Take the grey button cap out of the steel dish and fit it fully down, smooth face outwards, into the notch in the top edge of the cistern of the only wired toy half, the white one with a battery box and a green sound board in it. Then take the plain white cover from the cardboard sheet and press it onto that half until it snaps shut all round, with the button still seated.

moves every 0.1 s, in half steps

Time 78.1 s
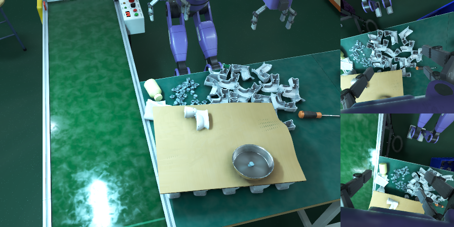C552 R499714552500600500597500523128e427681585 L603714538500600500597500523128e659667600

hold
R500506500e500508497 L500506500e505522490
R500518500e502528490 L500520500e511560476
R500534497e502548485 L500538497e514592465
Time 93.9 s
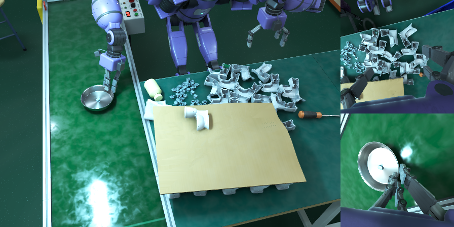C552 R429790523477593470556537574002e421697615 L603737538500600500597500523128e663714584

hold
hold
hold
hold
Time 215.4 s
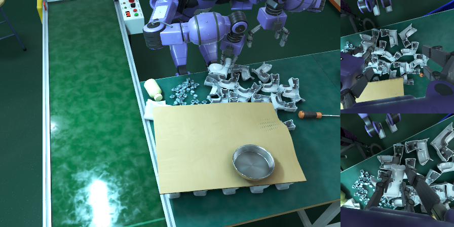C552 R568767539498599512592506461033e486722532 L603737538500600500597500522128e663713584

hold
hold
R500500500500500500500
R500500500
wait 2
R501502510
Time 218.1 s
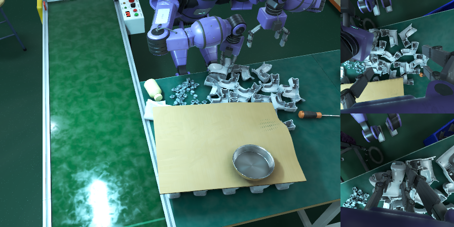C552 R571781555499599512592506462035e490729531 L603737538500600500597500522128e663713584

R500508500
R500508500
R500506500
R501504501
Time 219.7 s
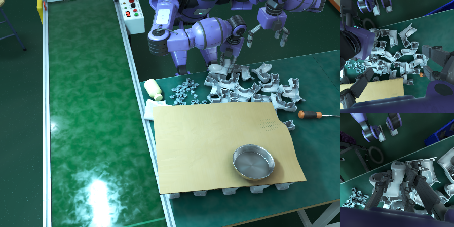C552 R571783555498599512592506462035e490730531 L604737538500600500597500522128e663713584

R500504500
R500504500
R500506500
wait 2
R500500500
R499498499
R500496497
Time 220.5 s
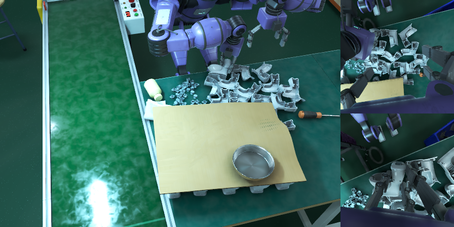C552 R571783555498599512592506462035e490730531 L604737538500600500597500522128e663713584

R500498497
R500502497
R499504499
R500504500
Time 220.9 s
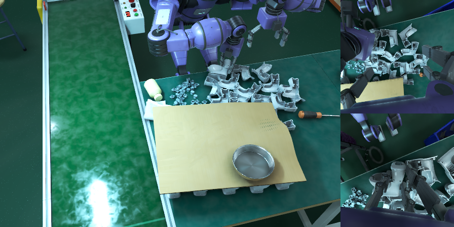C552 R571783555498599512592506462035e490730531 L603737538500600500597500522128e663713584

R499506501
hold
hold
R500502500
R500498500
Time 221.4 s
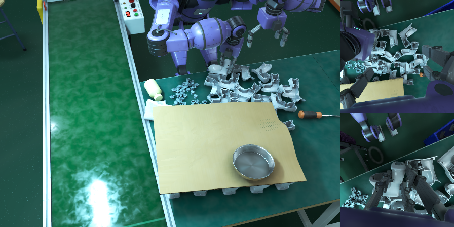C552 R571783555499599512592506462035e490730531 L603737538500600500597500522128e663713584

R500496503
R501496504
R501500504
R501504501
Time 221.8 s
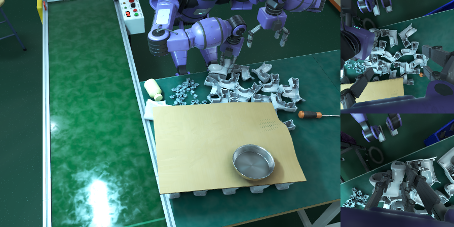C552 R571782555498599512592506462035e490730531 L603737538500600500597500522128e663713584

R500506500
R500506500
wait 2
R500500500
R499498499
R499496496
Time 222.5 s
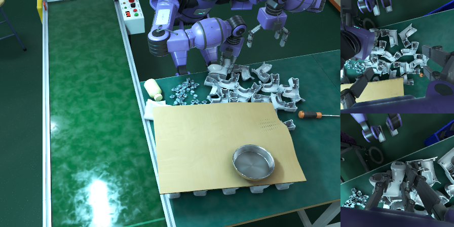C552 R571783555498599512592506462035e490730531 L604737538500600500597500522128e663713584

R499498493
R499502496
R499504499
R500506500
R500506500
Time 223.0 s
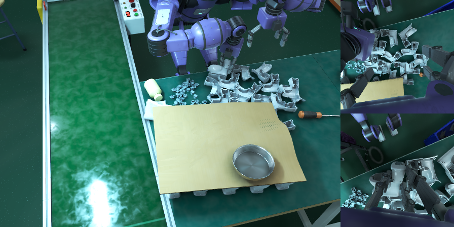C552 R571783555498599512592506462035e490730531 L603737538500600500597500522128e663713584

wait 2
R500502500
R500498500
R500496500
hold
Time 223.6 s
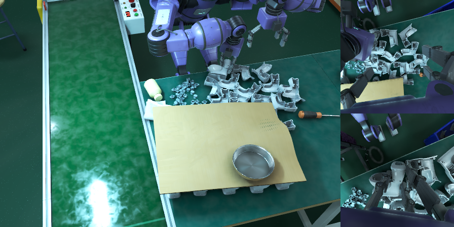C552 R571782554498599512592506462035e490730531 L603737538500600500597500522128e663713584

hold
hold
R500502500
R500504500
R500504500
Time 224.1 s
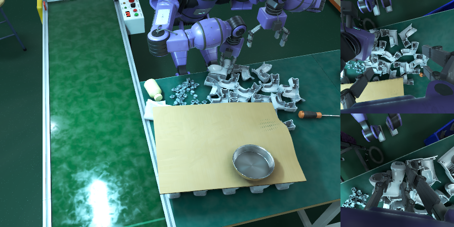C552 R571783555498599512592506462035e490730531 L603737538500600500597500522128e663713584

R500504500
R500506500
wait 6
R500504500499500499500
R500502500
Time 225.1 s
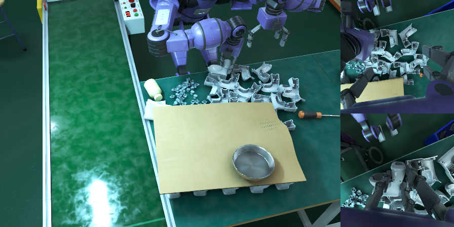C552 R571783555499599512592506462035e490731531 L603737538500600500597500522128e663713584

R500498500
R500496500
hold
R500496500
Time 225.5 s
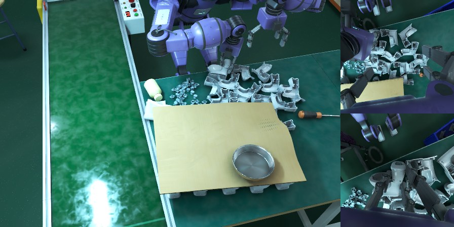C552 R571782555499599512592505462035e489730531 L603737538500600500597500522128e663713584

R500498500
hold
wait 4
R501500501
hold
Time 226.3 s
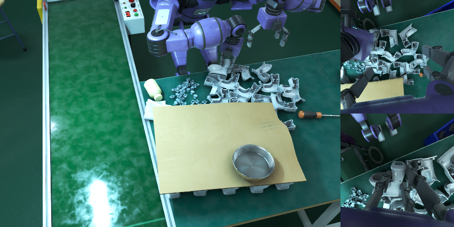C552 R571782555499599512592505462035e490730531 L603737538500600500597500522128e663713584

hold
R500502500
R500504500
R500504500
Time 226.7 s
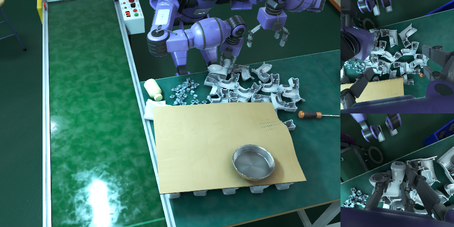C552 R571783555499599512592505462035e490731531 L603737538500600500597500522128e663713584

R500504500
R500504500
R500506500
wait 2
R500506500499498501500
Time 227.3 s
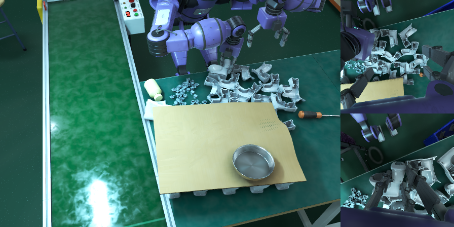C552 R571783555499599512592506462035e490731531 L603737538500600500597500522128e663713584

hold
hold
hold
R499508501
R499510501
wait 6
R499506501
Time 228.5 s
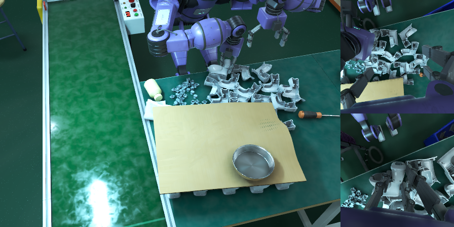C552 R571783555499599512593506463035e490731531 L603737538500600500597500522128e663713584

R500500500e500490500
R499496499
R499492499
R500492500
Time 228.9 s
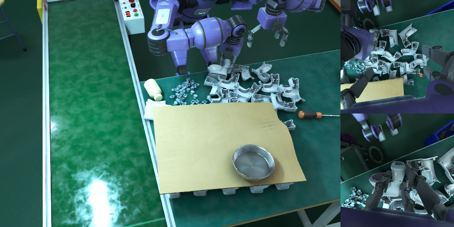C552 R571783555498599511593506463035e490729531 L604737538500600500597500522128e663713584

hold
hold
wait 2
R500498500
R500494500
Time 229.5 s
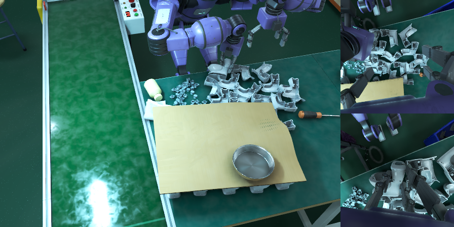C552 R571782555498599511593506463035e490729531 L603737538500600500597500522128e663713584

hold
R500496497
hold
R500498500
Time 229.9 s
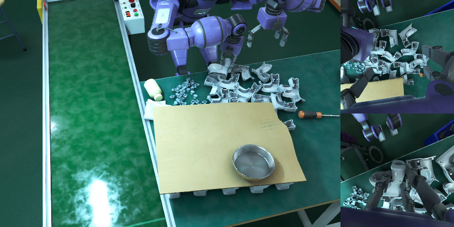C552 R571781554498599512593506463035e490729531 L603737538500600500597500522128e663713584

hold
hold
hold
R500504500
R500506500
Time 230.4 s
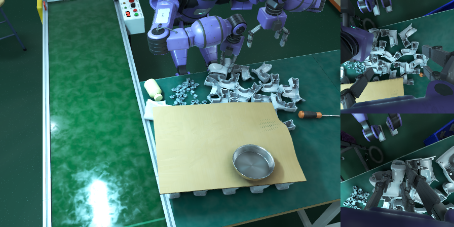C552 R571781555498599511593506463035e490729531 L603737538500600500597500522128e663713584

R500508500
R500508500
R500508503
R500508503
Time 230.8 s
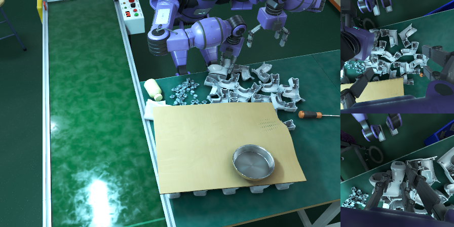C552 R571783555498599511593506463035e490730531 L603737538500600500597500522128e663713584

R500506500
R500508500
R500510500
R501514501
R501516501
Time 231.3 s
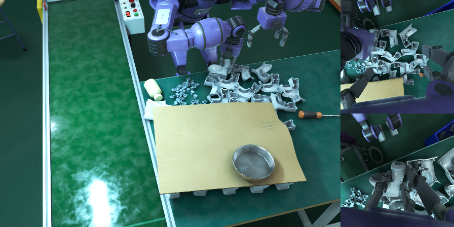C552 R571783555498599512593506463035e490730531 L603737538500600500597500522128e663713584

R501518501
hold
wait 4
R500512500
R500508500
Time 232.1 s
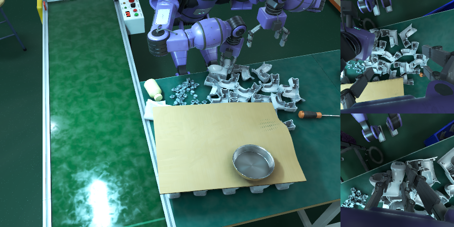C552 R571783555498599512593506463035e490730531 L603737538500600500597500522128e663713584

R500502500496500501500
R500498500493500501500
R501494501489500502500
R501492501484500504500
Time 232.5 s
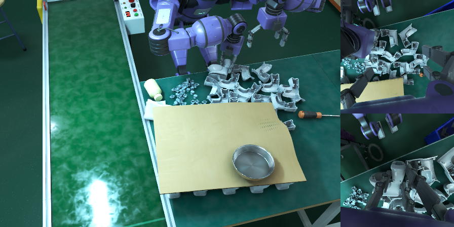C552 R572782555497600506593505463035e491729531 L603737538500600500597500522128e663713584

R501494504480500505500
R500496506478500506500
R501494507481500506500
R501494504483500505500
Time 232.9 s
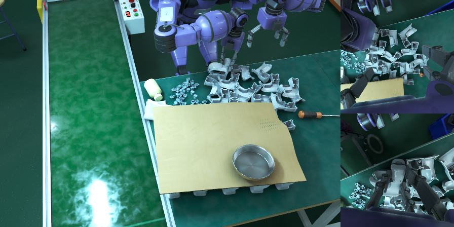C552 R572781556494599492593503462035e497725530 L603737538500600500597500522128e662713584

R501496501489500502500
R500496503494500503500
hold
hold
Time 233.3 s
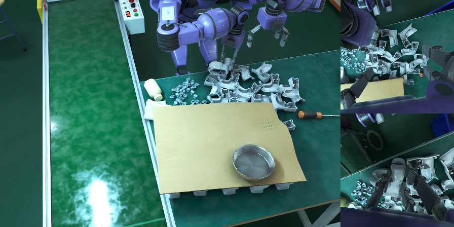C552 R572780557492599486593502462035e500723531 L603737538500600500597500522128e663713584

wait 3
R499502499501500499500
R497504500504500499500
R496506501506500497500
R497510500507500499500
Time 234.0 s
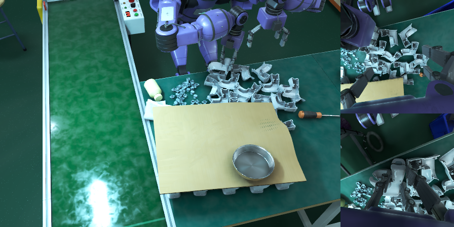C552 R571781557493599489593502462035e498724530 L603737538500600500597500522128e663713584

R497512500
R499512501
R499514501500500500500
R499518501
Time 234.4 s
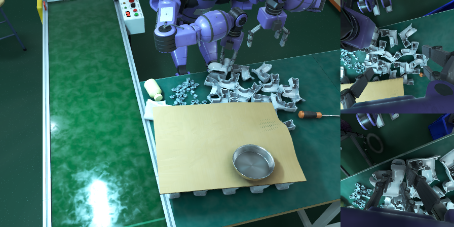C552 R571782557494599491593502462035e497725530 L603737538500600500597500522128e663713584

R503518500
R506518500
R507518499
R510518499
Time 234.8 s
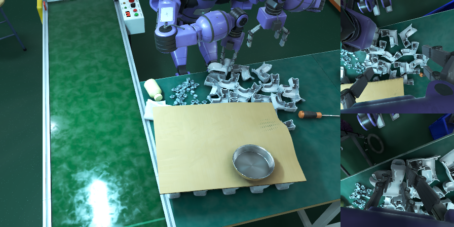C552 R571782557493599492593503462035e498726530 L603737538500600500597500522128e663713584

R510518499
R510518499
hold
hold
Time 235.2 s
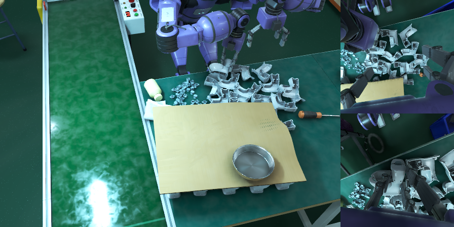C552 R572782556492599492593504463035e499726530 L603737538500600500597500522128e663713584

hold
hold
hold
R504512502
R501506501
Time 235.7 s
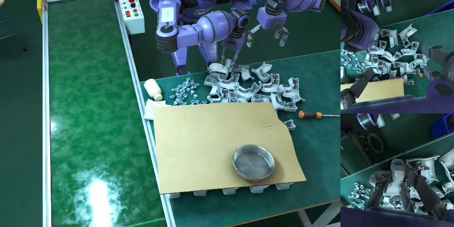C552 R572782556492599491593504463035e499726530 L603737538500600500597500522128e663713584

R501502501e492496500
R499498501e493490501
R499492501
R497488500
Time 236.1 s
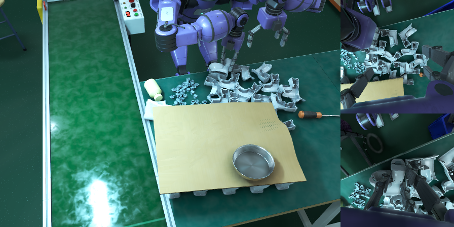C552 R572781556494599491593503462035e498724530 L604737538500600500597500522128e663713584

R499492499
hold
hold
hold
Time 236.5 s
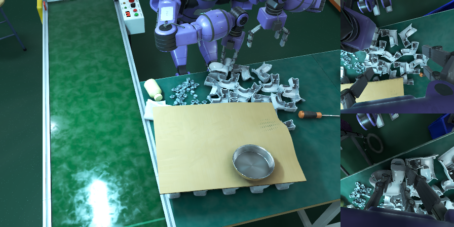C552 R572781556494599491593503462035e497724531 L603737538500600500597500522128e662713584

hold
R500500500501500499500
R499502499503500497500
R497502497506502495500
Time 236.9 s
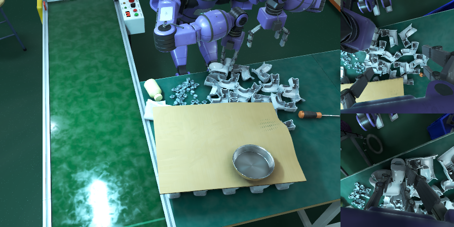C552 R572781556495600493593502462035e496724531 L603737538500600500597500522128e662713584

R497504497507502493500
R496506496507502493500
R496506496507502493500
R497504497506502495500
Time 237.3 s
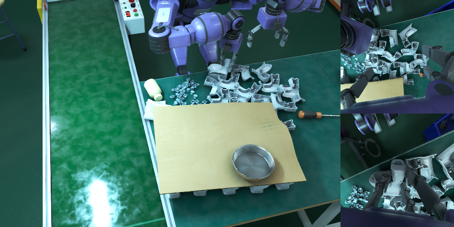C552 R571782555500600499592499461035e491727531 L604737538500600500597500522128e663713584

R499504499504500496510
R500502500503500497500
hold
hold
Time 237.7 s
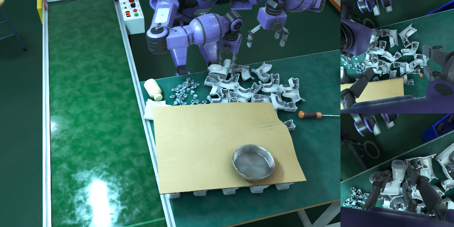C552 R571782555502600500592498461045e489728531 L603737538500600500597500522128e663713584

hold
R500500500500500500490
hold
hold
hold
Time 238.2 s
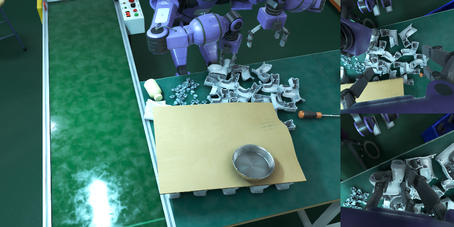C552 R571782555502600500592498461035e489728531 L603737538500600500597500522128e663713584

hold
hold
R500500500500500500510
hold
hold
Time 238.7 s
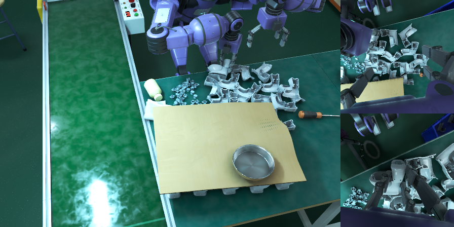C552 R571782555502600500592498461038e489728531 L603737538500600500597500522128e663713584

hold
hold
hold
R500496500
R500490500
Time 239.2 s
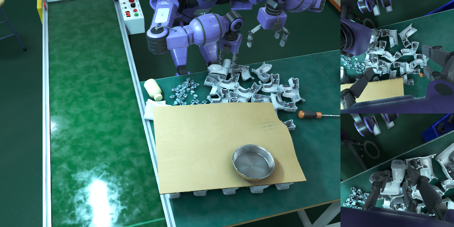C552 R571782555502600500592498461045e489727531 L603737538500600500597500522128e663713584

R499478499
R499466499
R497462500499494501526
R496466501500484503500
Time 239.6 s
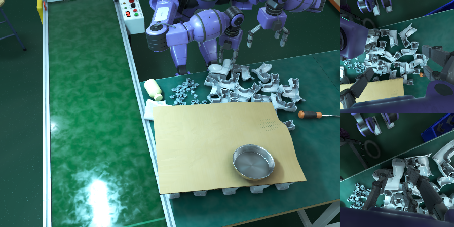C552 R571775555502600500593498462045e489724531 L603737538500600500597500522128e663713584

R492476500498472504500
R489488497497460506500
R486496499497452508500
R486500499497448508500e500494500
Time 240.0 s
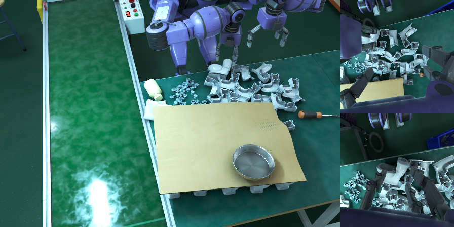C552 R568772555498600498599502489071e490723532 L603737538500600500597500522128e663713584

R485500498498448507500
R485500498498448507500
R485500498497448508500e499490501
R485500498495448507500e494474505
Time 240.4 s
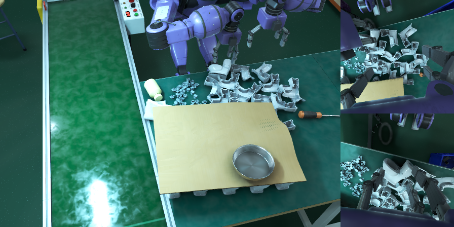C552 R565772554494600496597507524071e489722532 L603737538500600500597500522128e663713584

R485498498495448507500e490480504
R485498498497448508500e496494501
R486500497497448508500e496496501
R486500497498448507500e487478506
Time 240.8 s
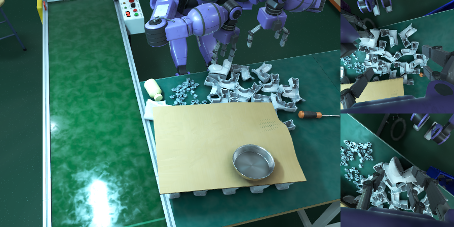C552 R562772554492599489576514563071e488719532 L603737538500600500597500522128e663713584

R485498498498448507500e487470509
R486498499495448507500
R486500499497450506500
R486500497498452507500
